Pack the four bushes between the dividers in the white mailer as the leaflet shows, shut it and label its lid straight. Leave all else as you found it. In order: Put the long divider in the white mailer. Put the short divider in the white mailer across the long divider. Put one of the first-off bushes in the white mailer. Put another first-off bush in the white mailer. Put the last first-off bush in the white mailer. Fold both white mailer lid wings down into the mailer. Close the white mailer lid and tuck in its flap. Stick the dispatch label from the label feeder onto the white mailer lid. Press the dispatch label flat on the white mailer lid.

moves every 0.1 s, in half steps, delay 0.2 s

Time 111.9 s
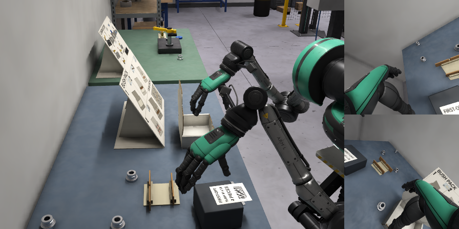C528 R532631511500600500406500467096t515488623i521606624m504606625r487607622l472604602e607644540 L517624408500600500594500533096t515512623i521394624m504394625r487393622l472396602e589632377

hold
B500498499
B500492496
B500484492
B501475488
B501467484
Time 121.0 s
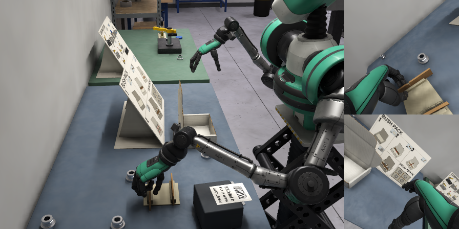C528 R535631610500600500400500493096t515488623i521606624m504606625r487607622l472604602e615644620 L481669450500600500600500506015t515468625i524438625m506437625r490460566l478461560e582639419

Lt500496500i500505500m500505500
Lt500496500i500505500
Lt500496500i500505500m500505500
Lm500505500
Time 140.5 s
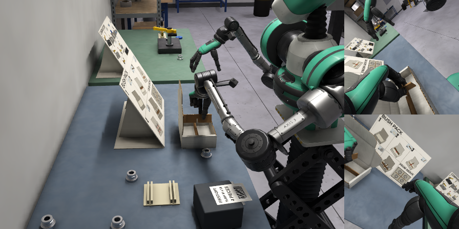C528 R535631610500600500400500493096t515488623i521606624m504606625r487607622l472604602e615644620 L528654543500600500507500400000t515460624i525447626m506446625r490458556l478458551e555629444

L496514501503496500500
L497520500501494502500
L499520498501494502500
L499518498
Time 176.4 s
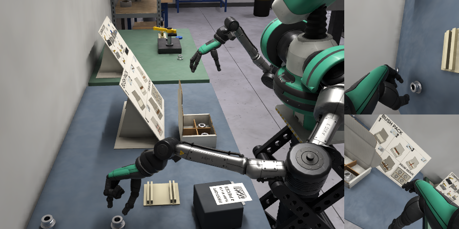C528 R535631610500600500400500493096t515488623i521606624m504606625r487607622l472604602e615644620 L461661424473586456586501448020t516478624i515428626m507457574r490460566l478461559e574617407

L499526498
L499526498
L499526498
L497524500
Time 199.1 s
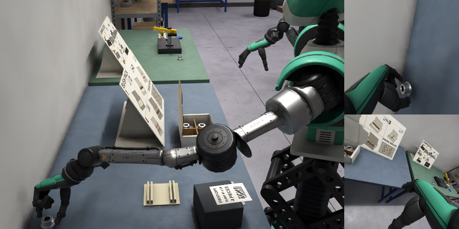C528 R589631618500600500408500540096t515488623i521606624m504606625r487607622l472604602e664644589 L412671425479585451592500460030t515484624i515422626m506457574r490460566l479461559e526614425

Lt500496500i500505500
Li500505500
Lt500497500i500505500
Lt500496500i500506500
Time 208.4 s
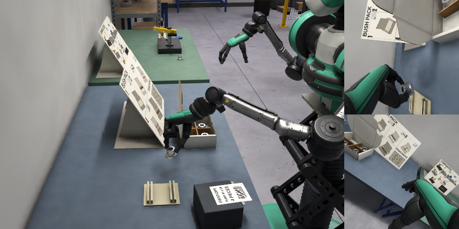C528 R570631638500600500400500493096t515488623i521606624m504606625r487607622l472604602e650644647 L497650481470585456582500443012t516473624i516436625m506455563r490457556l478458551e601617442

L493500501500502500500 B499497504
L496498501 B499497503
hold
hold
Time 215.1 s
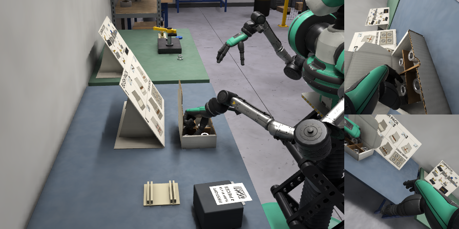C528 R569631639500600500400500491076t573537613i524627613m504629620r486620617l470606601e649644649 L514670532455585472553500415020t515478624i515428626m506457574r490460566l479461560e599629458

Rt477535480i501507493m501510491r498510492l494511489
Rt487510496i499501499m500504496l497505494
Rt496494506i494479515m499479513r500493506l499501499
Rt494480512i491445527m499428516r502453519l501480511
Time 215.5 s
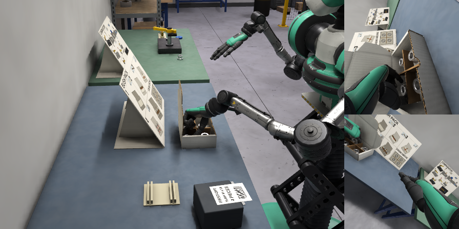C528 R569631639500600500400500491028t559602576i526640602m505650605r483640603l462618591e649644649 L514670532455585472553500415020t515478624i515428626m506457574r490460566l479461560e599629458

Rt485466511i493422520m501401483r505412499l509441508
Rt472458502i498430505m503423453r506415461l515424480
Rt471462494i501461497r505450450l513446458
Rt481476494i501486497r502487467l509480462
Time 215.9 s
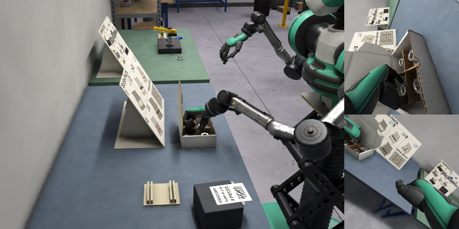C528 R569631639500600500400500491000t543570588i517563628m505550596r488553603l469558599e649644649 L514670532455585472553500415020t515478624i515428626m506457574r490460566l479461560e599629458

Rt489488497i500497499m500499495
Rt496497497i500496499r500500494l501500495
R497500497t497498498i500498500m500500499r500500495 L500494500
R491502492497500500500e499492511 L502484499
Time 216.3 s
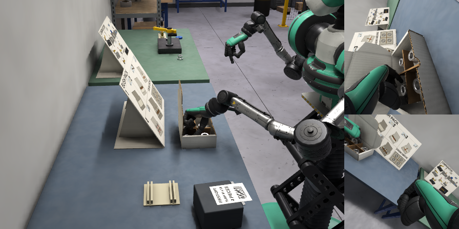C528 R569631639500600500400500491000t522546582i517549625m506544575r490540570l478538561e649644649 L514670532455585472553500415020t515478624i515428626m506457574r490460566l479461560e599629458

R482502487494498499500e501482520 L503476500
R475506482492498499500e498480523 L503472500
R468506477489498499500 L503468503
R463512473485496497500 L503470500
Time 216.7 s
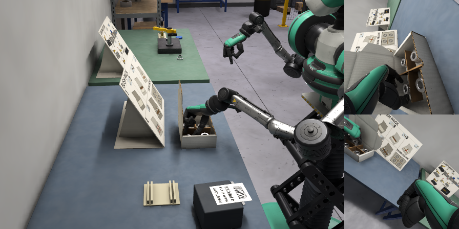C528 R566632636501600497400500491000t521544580i518547624m506544574r490540566l478539560e649641652 L514665532455585472553500415020t515478624i515428626m506457574r490460566l479461560e598628458

R455510470483496498500 L503466500503496500500
R450512466482496497500 L504468502508492501500
R446512462480496498500 L505472503513488500500e502496493
R443510458480494498500 L507476502517486499500
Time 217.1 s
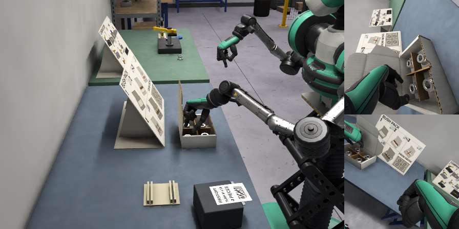C528 R557634630504599485401502488000t521544580i518547624m506544574r490540566l478539560e643639655 L515659532456585473555502417020t515478624i515428626m506457574r490460566l479461560e597627457

R443510458480494498500 L507478499521482501500
R445510460480496498500 L510482500524478501500
R445510460479496499500 L513484503526476500500
R445512460479496499500 L514482504526476500500
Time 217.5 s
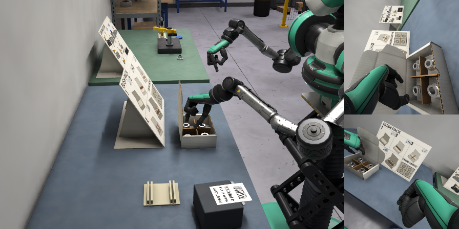C528 R547636622507596474401502484000t521544580i518547624m506544574r490540566l478539560e636638656 L516655533458588479564512424020t515478624i515428626m506457574r490460566l479461560e599627456

R443512458479496499500 L514484504527476501500
R442512460479496499500 L511486504527478504500
R442512460480494498500 L508488504528478506500
R443514458480494498500 L507488505529480507500
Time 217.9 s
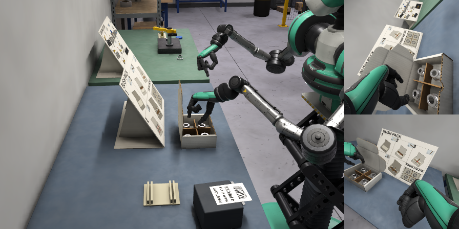C528 R534639612510590459402502480000t521544580i518547624m506544574r490540566l478539560e624638653 L519651534460591491576527441020t515478624i515428626m506457574r490460566l479461560e603633456

R445514457479496499500 L507490505529484510500
R446514456477496498500 L503492503527486514500
R449516456479496496500 L501494502527486514500
R452518457480496498500 L498496501527488517500
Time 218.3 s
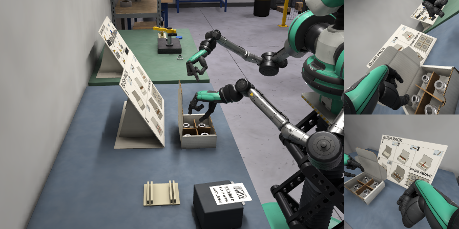C528 R523642603514583446403501476000t521544580i518547624m506544574r490540566l478539560e614640647 L520649536454589504580543458020t515478624i515428626m506457574r490460566l479461560e609639456

R453518458482496497500 L498500501526488520500
R456520458481496495500 L497500503528490521500
R458520457481496495500 L495500504527492524500e544534516
R459522456481496495500 L494502502526492525500
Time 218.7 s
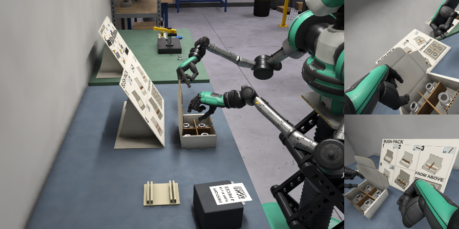C528 R514645595518576437404501473000t521544580i518547624m506544574r490540566l478539560e607641641 L519649536444582515577558473020t515478624i515428626m506457574r490460566l479461560e615644457

R459520459482496497500 L494504502526492525500
R460518463482496497500 L494504502524494524500
R465516469483498495500 L495502504524494524500
R473516473486498496500 L493502503524492524500
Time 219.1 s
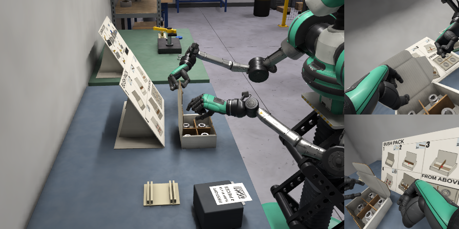C528 R505649585524564427405500469000t521544580i518547624m506544574r490540566l478539560e597640631 L517648537429565527565575491020t515478624i515428626m506457574r490460566l479461560e628653464

R481512479490498498500 L494504502523492522500
R486508486494500499500 L495504504518494516500e546524579
R491504492497500500500 L497506503510498510500
hold
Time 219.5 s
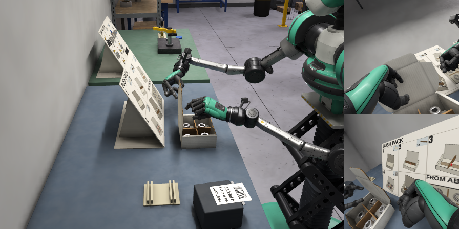C528 R500652581527558423405500467000t521544580i518547624m506544574r490540566l478539560e592638626 L516648538419549533554584507020t515478624i515428626m506457574r490460566l479461560e639660480

hold
hold
hold
hold
Li500499500
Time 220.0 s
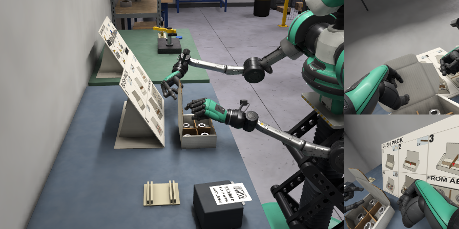C528 R500652580527558423406500467000t521544580i518547624m506544574r490540566l478539560e592638625 L515649538418547533552585508020t515478624i515428626m506457574r490460566l479461560e640661483

Lt515494500i500493500m499498504r500500501
Lt540474492i501465496m498489532r499500517l500501504
Lt550454477i507443483m497446551r496473548l496493528
Lt535440461i510443474m497402529r492422546l488460544
Lt501439455i507469481m500403494r493403515l479424524
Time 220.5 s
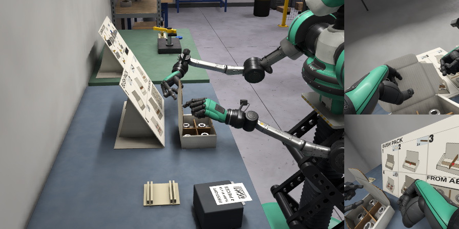C528 R500652580527558423406500467000t521544580i518547624m506544574r490540566l478539560e592638625 L515649538418547533552585508020t544464622i515406625m505453595r490461577l480462563e640661483

Lt488461470i505487490m502441475r496427487l484425496
Lt492486488i503494494m501490493r500469483l494460486
Lt499502502i499506506m500506505r500490491l499491493
Lt499515511i492537524m499544520r501518511l500507505
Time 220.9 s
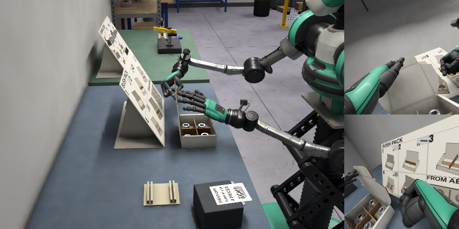C528 R500652580527558423406500467000t521544580i518547624m506544574r490540566l478539560e592638625 L515649538418547533552585508029t560398574i526359601m504349605r483361604l459383591e640661483

Lt488528514i491568525m500587502r504571514l507540513
Lt475539509i495576513m501592466r507596480l516571493
Lt466540496i499551501m503558450r505573453l516566466
Lt474530492i501520497r504530456l506537458
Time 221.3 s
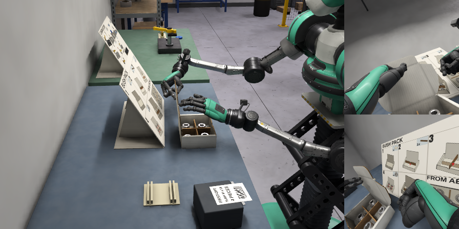C528 R500652580527558423406500467000t521544580i518547624m506544574r490540566l478539560e592638625 L515649538418547533552585508000t548425589i516427629m504438611r486431614l472425602e640661483

Lt487516494i500504499l504508476
Li500503499m500501496r501501493l503500492
Lt498502499r500499495l501499497
R500500490 L494498499t498502499r500499496e493500498
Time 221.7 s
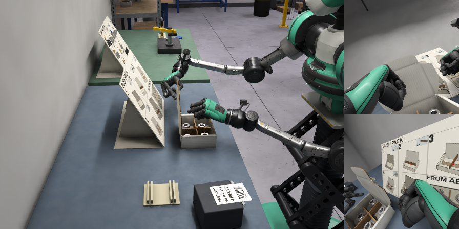C528 R500652580527558423406500467000t521544580i518547624m506544574r490540566l478539560e592638625 L515649538418547533552585508000t524454582i517449626m506456576r490460571l476462562e640661483

R499502480 L487498500t497501498e485498494
R497504471 L482498499e477496490
R499502470 L477498498t499500499e473494489
R501502473 L479498496e474492487
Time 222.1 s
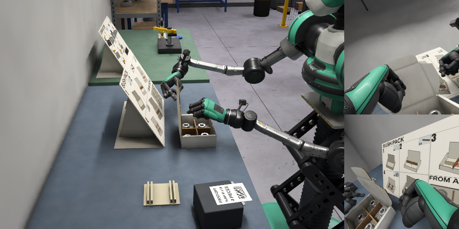C528 R499652577527558423406500467000t521544580i518547624m506544574r490540566l478539560e592639624 L513648538418547533552585508000t521456580i517452625m506457574r490460566l477461560e637661482

R504500476 L483498498e478492489
R508500481 L492498499
R513500487500502500500 L497500500
R516500495500508500500
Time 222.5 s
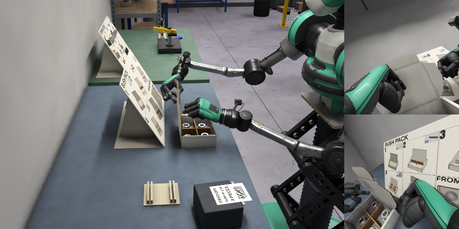C528 R500653572527558423406500467000t521544580i518547624m506544574r490540566l478539560e592639622 L510648538418547533552585508000t521456580i517452625m506457574r490460566l477461560e634659480

R518498501500512500500i499501500
R521498501500514500500
R521498501499516498500i499502501
R522498498497516500500
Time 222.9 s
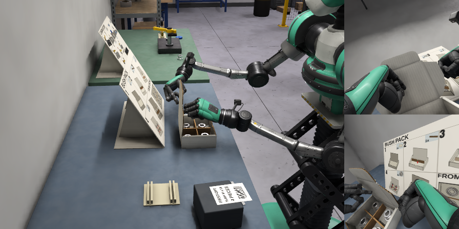C528 R503653571521558421403500474000t521544580i517547624m506544574r490540566l478539560e598644624 L510648538418547533552585508000t521456580i517452625m506457574r490460566l477461560e633659480

R522498495498516501500
R522500492500516500500
R521500491500516500500
R518500491500516500500
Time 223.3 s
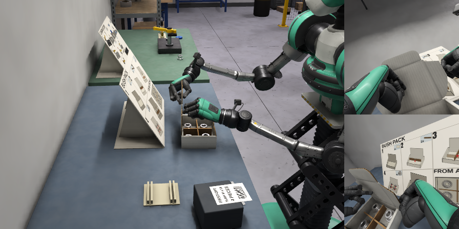C528 R507653571511557419401500486000t521544580i517550625m506544574r490540566l478539560e606649625 L510648538418547533552585508000t521456580i517453624m506457574r490460566l477461560e633659480

R518500488500514500500
R517500486500514500500
R517498483500516500500i500498499
R516498485500516500500
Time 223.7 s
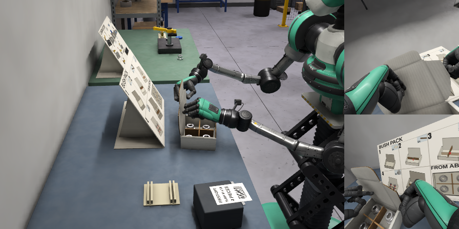C528 R510653569502557418400500497000t521544580i517551625m506544574r490540566l478539560e612652625 L510648538418547533552585508000t521456580i517453624m506457574r490460566l477461560e633659480

R513500484500516500500i500496499
R511500481500516500500
R508500481500514500500i501495499
R506500488t501499500
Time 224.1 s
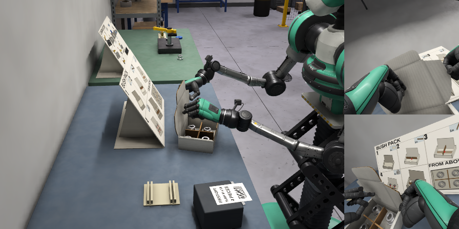C528 R513652566492557419400500509000t521545580i517550625m506544574r490540566l478539560e618655623 L510648538418547533552585508000t521456580i517453624m506457574r490460566l477461560e633659480

R503500495500502500500
Ri500497499 Li500498501
hold
R499498498 Li500499500
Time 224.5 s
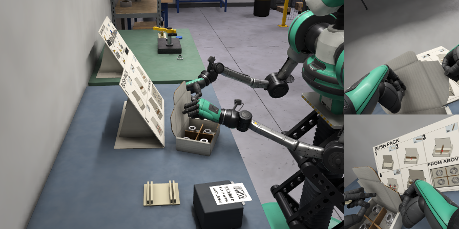C528 R513653564489557419401500513000t521543581i517547624m506544574r490540566l478539560e619656622 L510648538418547533552585508000t521456580i517453624m506457574r490460566l477461560e633659480

R500498500t500501500 L503496495501498494500i499498500
R500498503 L508494491498500488500i499497501
R502498509t500501499 L511494486496500480500i500498501
R502496512 L516496482497500471500
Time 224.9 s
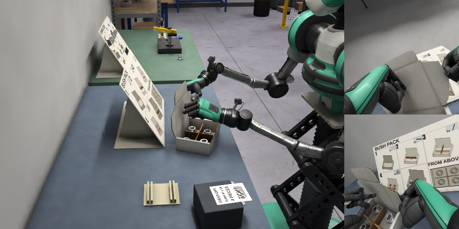C528 R513652564490557419401500512000t521544581i517547624m506544574r490540566l478539560e619656622 L510648537420550533555583508000t521456580i517454624m506457574r490460566l477461560e632658476

R503496513 L518494481497502464500
R504496515i500501500 L519494479495502463500
R504498515 L518494478495502463500e461454439
R504498515 L517496476495504463500
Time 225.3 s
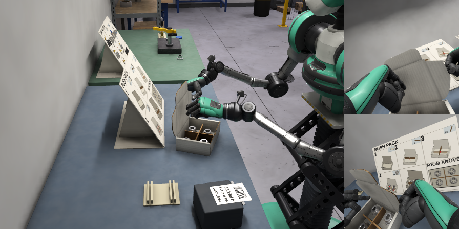C528 R514652567490557419401500512000t521544580i518546624m506544574r490540566l478539560e620656623 L514647533433568532573569506000t521456580i518452625m506457574r490460566l477461560e625651462

R504496512 L512494470498506463500
R504494512502502499500 L507496464500508462500
R504492512503504497500 L495494455504510463500
R504492512503504497500 L484494449508512465500
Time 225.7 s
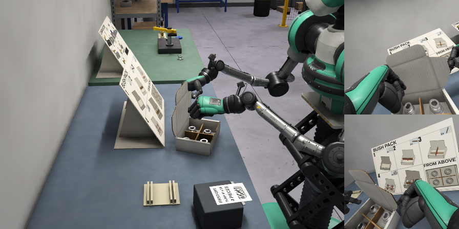C528 R514651569490557419401500512000t521544580i518545624m506544574r490540566l478539560e620655624 L517647528451581532586551503000t521456580i518452625m506457574r490460566l477461560e620644454

R504490512505506496500 L476494442511514466500
R504488512505508493500 L473494437512516467500
R506488511507508492500 L470494434513516469500
R506488508508508494500 L470496437513516469500
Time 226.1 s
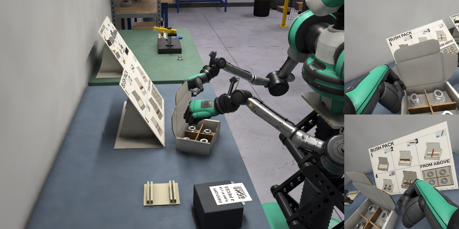C528 R515650572488560421401502517000t521544580i518545624m506544574r490540566l478539560e621655626 L515647517476589539596528497000t521456580i518452625m506457574r490460566l477461560e615634446

R506486508509510492500 L467496447515516470500
R508486509509510492500 L463494458516516472500
R506486511507510492500 L457492473520516474500
R506488508507508492500 L451492483522518477500
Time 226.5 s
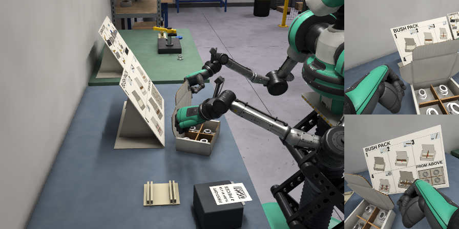C528 R517647574486565426403506524000t521544580i518545624m506544574r490540566l478539560e619654626 L508646505503586550599505486000t521456580i518452625m506457574r490460566l477461560e607625444

R505488506506506495500 L446496490522518480500
R504490505505506496500 L444500494521516481500
R503492503505504496500 L453502496517512483500
R503494503503502497500 L469502500511508488500
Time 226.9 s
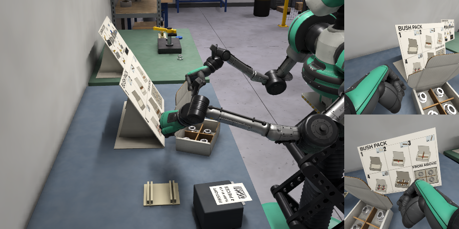C528 R518645576484569429405509530000t521544580i518545624m506544574r490540566l478539560e618654627 L498644503523575562596493473000t521456580i518452625m506457574r490460566l477461560e593619457

R501496502502502499500 L486502499506504495500
hold
L500500497
hold
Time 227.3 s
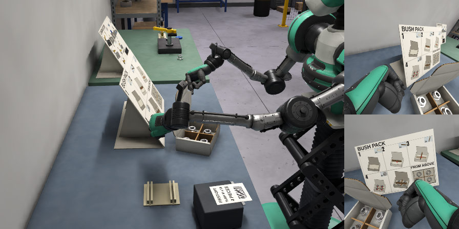C528 R518644576484570430406510532000t521544580i518545624m506544574r490540566l478539560e617654627 L494644503530570565594490468000t521456580i518452625m506457574r490460566l477461560e586613465

hold
hold
Lt500500502i499497501m500500501
Lt499501516i499483504m499499512
Lt497517537i501468504m499490532
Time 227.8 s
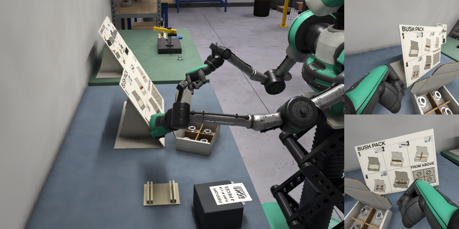C528 R518644576484570430406510532000t521544580i518545624m506544574r490540566l478539560e617654627 L494644503529570565594490469000t521456580i517451625m506457574r490460566l477461560e586613464

Lt495545541i504456501m499462546l501500500
Lt496550526i506460496m501441537
Lt498538507i503476497m501449518l501500500
Lt499519498i504486496m501472502
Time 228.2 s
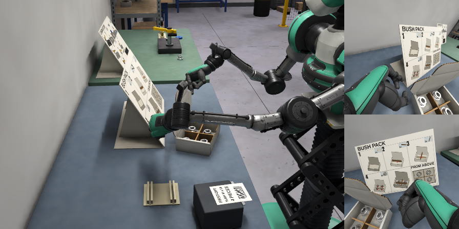C528 R518644576484570430406510532000t521544580i518545624m506544574r490540566l478539560e617654627 L494644503529570565594490469062t516493625i520409628m505423623r490460566l478461560e586613464

Lm501490499
hold
Lm500499500
Rt500501505i499508502m500500502 Li500499500
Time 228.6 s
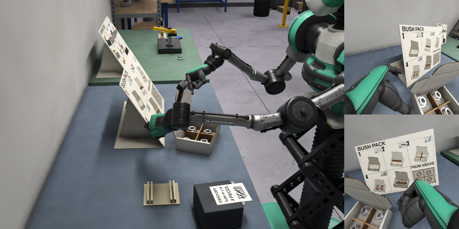C528 R518644576484570430406510532000t521544580i518545624m506544574r490540566l478539560e617654627 L494644503529570565594490469096t515511623i524395624m506394625r490460566l478461560e586613464

Rt499496523i498525505m499502517
Rt496475541i499541504m498518538
Rt495452538i504550500m499550546
Rt496450519i507539496m499554532l501500500
Rt498468503i504519497m501542512
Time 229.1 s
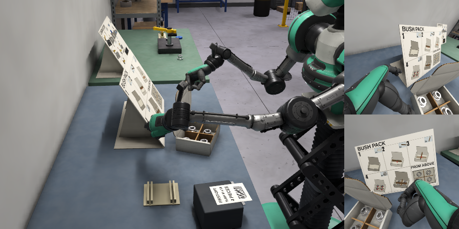C528 R518644576484570430406510532001t520539604i516565628m505546594r490540566l478539560e617654627 L494644503529570565594490469096t515512623i524394624m506394625r490460566l478461560e586613464

Rt499486497i504510497m502521500
Ri502507498
hold
Rt500506501i501499500m500496500 L501498502t500493501i500503501m500503500
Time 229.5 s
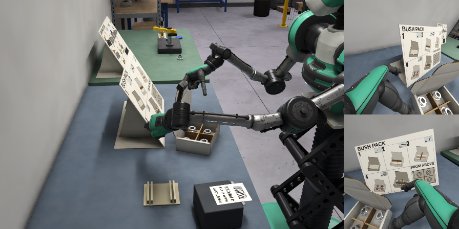C528 R518644576484570430406510532096t515489623i523601626m506605626r490540566l479539560e617654627 L494644503529570565594490469096t515512623i524394624m506394625r490460566l478461560e586613464

R499500493t500511501i500491500m500490500 L503500507t500487501i500509501m500509500
R497500487501500502500t500516501i500488500m500487500 L506500513t500485501i500513501m500512500
R496498483t500513500i500489500m500488500 L508500517500500503500t500488500i500512500m500512500
R495498481500500503500t500512500i500488500m500488500 L508500517t500488500i500511500m500512500
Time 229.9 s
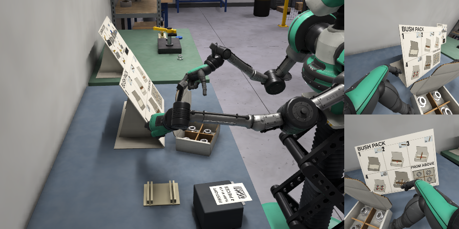C528 R518644575484570431406510532086t515497624i524597626m506599625r490540566l479539560e617654626 L495644504529570565594490469087t515502624i524401626m506400625r490460566l478461560e587614464

R496498480500500503500t500513500i500487500m500488500 L508500517501500502500t500486500i500512500m500512500
R498498481t500515500i500488500m500488500 L509498518501500502500t500484500i500512500m500512500
R498498481501500502500t500512500i500488500m500488500 L509498518t500488500i500511500m500512500
R498498481503500503500t500509500i500488500m500488500 L509498518503500503500t500491500i500512500m500512500
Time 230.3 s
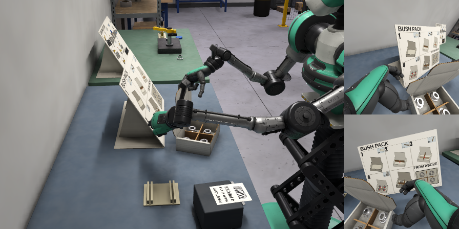C528 R517644572483570431405509531059t515511624i524584625m506586625r490540566l479539560e616654624 L496644507528571565595491469060t515489624i524414626m506413625r490460566l478461560e588616463

R496498480t500499500i500497500m500495500 L508500517t500499500i500511500m500512500
R498498481500500503500t500507498i500496499m500496499r500501499l500501499 L508500517501500502500t500498500i500506500m500505500
R498500481500500503500t500501500i500497500m500498500r500501500 L507500518500500503500t500501500i500501500m500501500
R497502484t500503500m500496500 L508502517t500494499i499502499m500501499r500500499l500500499
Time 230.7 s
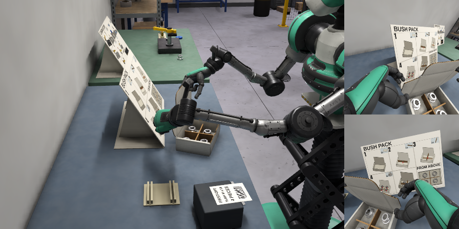C528 R516644567482571432405507532035t515522624i524571625m506572625r490540566l479539560e614654622 L498644511527570566595493469031t515477625i524431626m506430625r490460566l478461560e590620462

R497500490t500505500i500498500m500497500 Lt500498500i500501500m500502500r499500500
Rt502519495i499492498m500491497r500500497l501500498 Lt500497499i500503499
Rt500502500i500498500m500499500r500499500l501500500 L500500500t500492498i500505499m500505499r500500498l501500498
Rt499494501i500502501m500501501 Lt500498500i500501500m500501500r501500500l501500500
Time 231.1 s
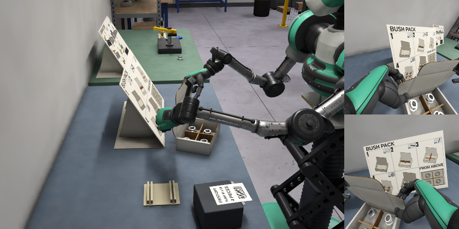C528 R515644564481570432405506531025t515528624i524567625m506568625r490541566l478539559e614654621 L499644513526571566595494469026t515474624i524432625m506432625r490460565l478461559e591621461

Rt499494503i501501501m500501502r500500502 Lt500501501i500500501m500502500r500500501
Rt500501501i500496500m500497501l500500501 Lt500500502i500502501m500504501
Ri500495500m500495500 Lt500497500i500504500l500500501
Rt500506500i500495500m500495500 Lt500495500i500505500m500505500
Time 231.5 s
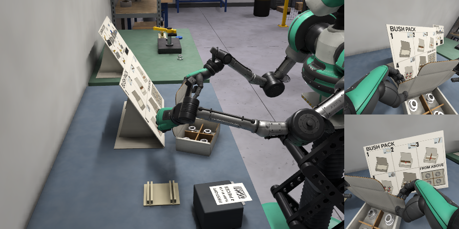C528 R515644564481570432405506531022t515529624i524565625m506566625r490540566l479539559e614654621 L499645513526571566595494469022t515471624i524434625m506434625r490460566l479461559e591621461

Ri500495500m500495500 Lt500495500i500505500m500506500
Rt500504500i500495500m500495500 Lt500496500i500505500m500505500
Rt500505500i500495500m500495500 Lt500496500i500505500m500505500
Rt500505500i500495500m500495500 Lt500495500i500505500m500506500
